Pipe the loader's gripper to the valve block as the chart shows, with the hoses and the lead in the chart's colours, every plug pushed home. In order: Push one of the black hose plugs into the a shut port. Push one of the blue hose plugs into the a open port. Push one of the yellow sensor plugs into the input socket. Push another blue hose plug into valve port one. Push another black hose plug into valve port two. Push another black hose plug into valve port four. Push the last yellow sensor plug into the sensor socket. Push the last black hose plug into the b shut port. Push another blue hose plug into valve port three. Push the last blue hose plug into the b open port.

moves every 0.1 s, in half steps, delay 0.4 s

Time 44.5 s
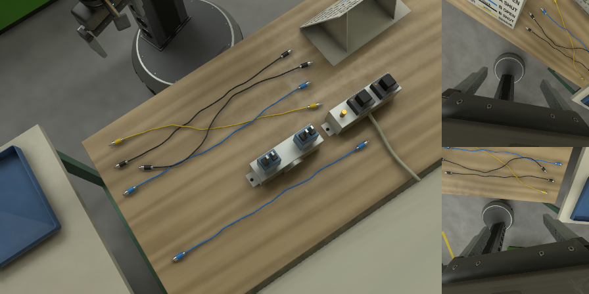C574 R432686368500600500438500421110e370605381 L509680432500600500438500421110e508598499

hold
R500496500 L500496500
R500486500e500486500 L500486500e500486500
R500472500e500470500 L500472500e500470500
R499458502e500458500 L499458502e500458500
R499448502e499454504 L499448502e498454501
R499444502e500452506 L499444502e495452503
R500452500e501456502 L499454502e498456501
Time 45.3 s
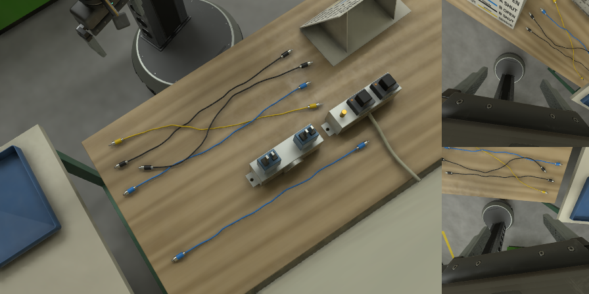C574 R432683367500600500438500421110e370602381 L509677432500600500438500421110e508595500

R500458500e500458500 L500458500e500458500
R502460501e501458498 L501460498e501458498
R500460500e501458498 L501460498e501458498
R500458500e500458500 L502458501e500458500
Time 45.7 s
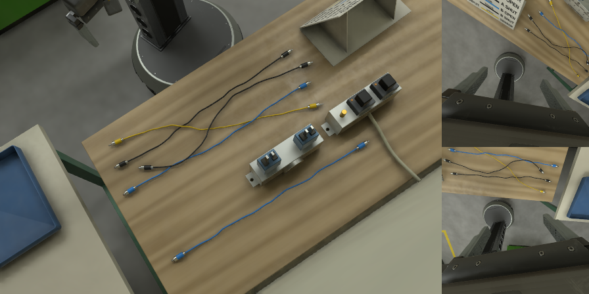C574 R432673368500600500438500421110e370595382 L509667432500600500438500421110e507588500

R500458500e500458500 L499458502e502458501
R499458502e500458500 L499458502e502458501
R499456502e500458500 L499458502e500458500
R500460500e501460498 L502460501e500458500
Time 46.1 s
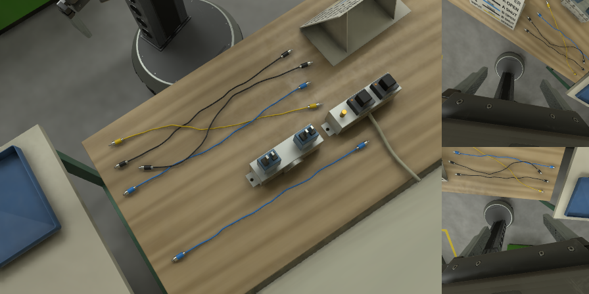C574 R432663367500600500438500421110e370583382 L509657432500600500438500421110e507577500

R500468500e502462494 L500468500e505462497
R500482500 L500482500
hold
hold
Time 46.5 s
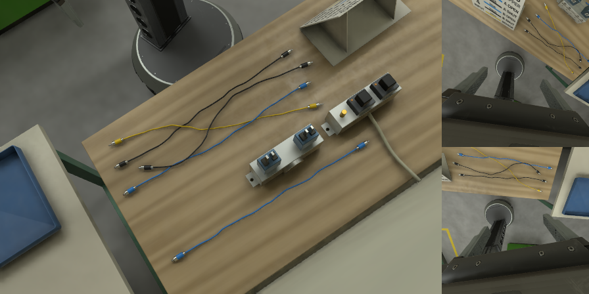C574 R432655368500600500438500421110e370577382 L509650432500600500438500421110e507570500

hold
hold
hold
B503500501
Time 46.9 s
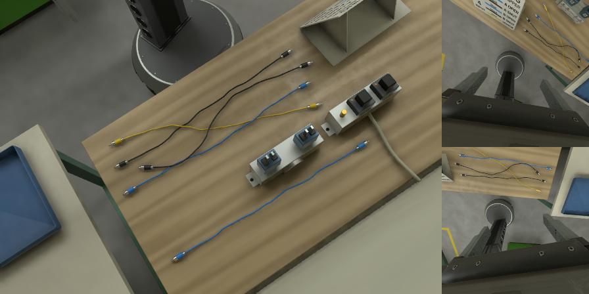C574 R432652368500600500438500421110e370572381 L509647432500600500438500421110e508565499

B513500505
B526500511
B539501517
B549501522
R517504493 L517506493 B557501524
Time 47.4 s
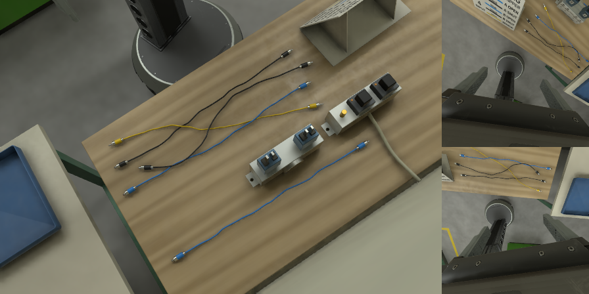C574 R432652368500600500438500421110e370572381 L509646432500600500438500421110e508565499

B561501526
B561502527
B557502525
R496496505 B551501521
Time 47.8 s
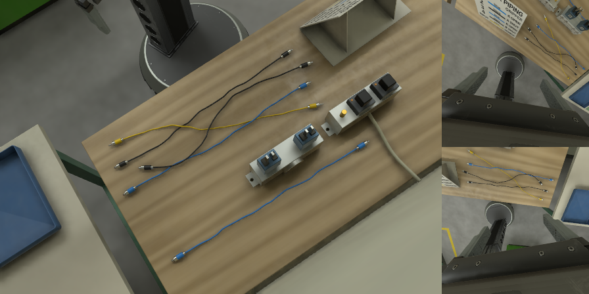C574 R450652359501600500442500418110e388572369 L524646427501600500442500418110e520565494

B543501517
R495498502 B531501513
B518500507
hold
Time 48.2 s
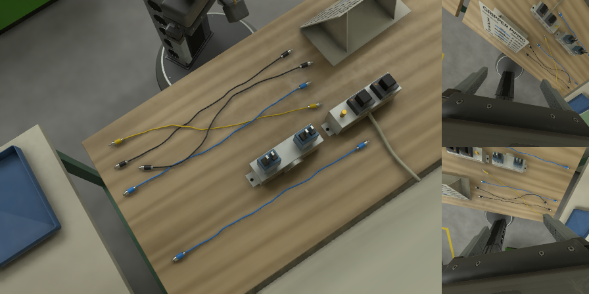C574 R484652346500600500449500414110e420572352 L553647420500600500449500414110e542565487

hold
hold
hold
hold
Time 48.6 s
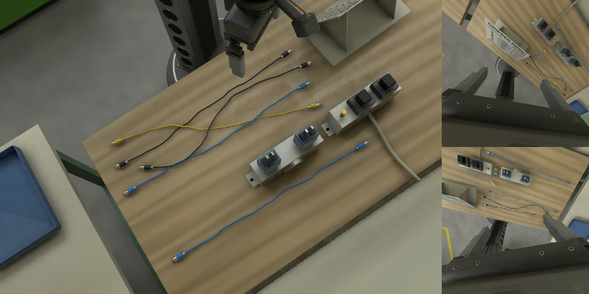C574 R503653340499600500452500412110e438572344 L568647416499600500452500412110e554565484

hold
hold
L497498501
hold
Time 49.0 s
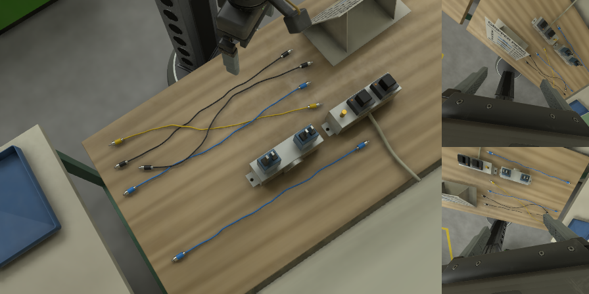C574 R500652341500600500452500412110e438572344 L565646418500600500452500412110e554565484

hold
hold
R503492499e500492500 L504492500e500492500
R503478499e500476500 L504478500e500476500
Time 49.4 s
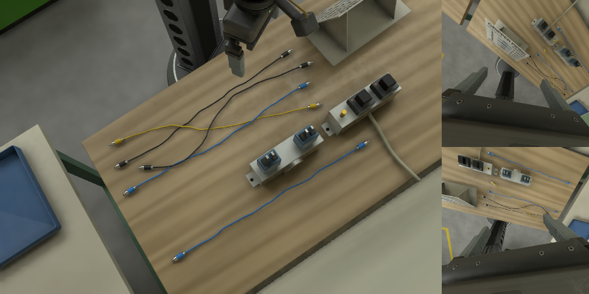C574 R502652341500600500452500412110e438572344 L567646417500600500452500412110e554565484

R502464501e500464500 L500466500e500464500
R499464502e501464498 L496466503e501466498
R496478503 L496478503
hold
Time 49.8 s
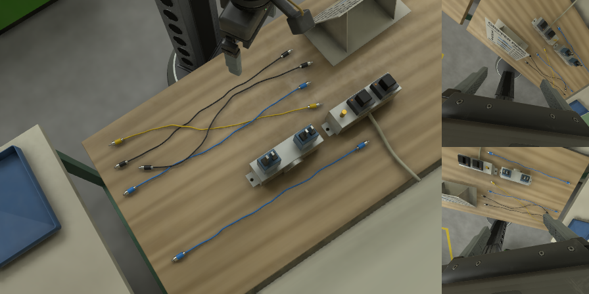C574 R501651341500600500452500412110e438570344 L567645417500600500452500412110e554563484

hold
hold
hold
hold
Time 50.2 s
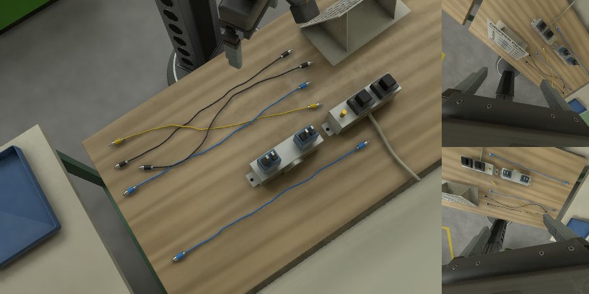C574 R501645341500600500452500412110e438565344 L566639417500600500452500412110e554558484

R499500502
R499502497499500497500
R502504492497500496500
R504506484495500493500
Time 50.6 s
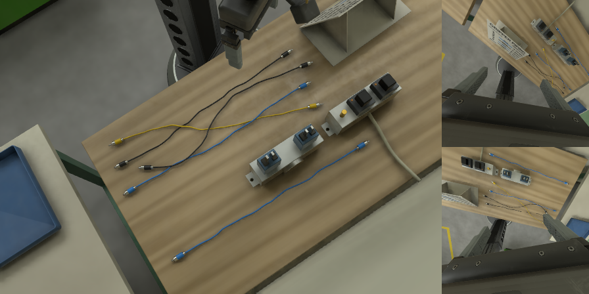C574 R501645341500600500452500412110e438565344 L567639417500600500452500412110e554558484

R506510479495500488500
R506512474492498485500
R507514468490498484500e473530473
R509514464488500480500
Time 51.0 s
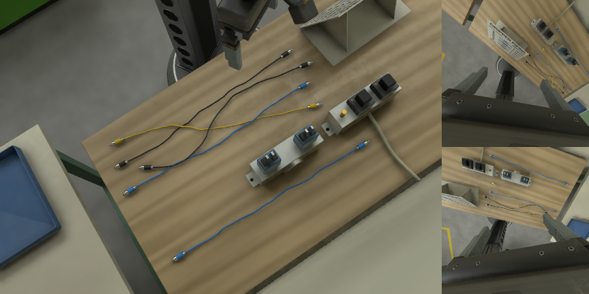C574 R501645340502600499452500412110e437566343 L566639417500600500452500412110e554558484

R514516460488502476500
R517516457485502472500e461552467
R519514454483502471500 L500500500
R520514452482502469500e460568464
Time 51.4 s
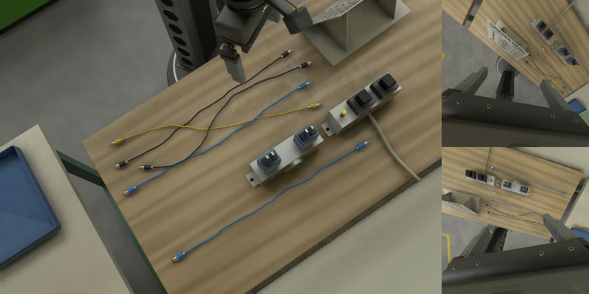C574 R503648334511599494453500412110e432570340 L567639417500600500452500412110e554558484

R522514453481502466500
R524510452478504464500
R526506453477508461500e465592467
R527500455476510459500
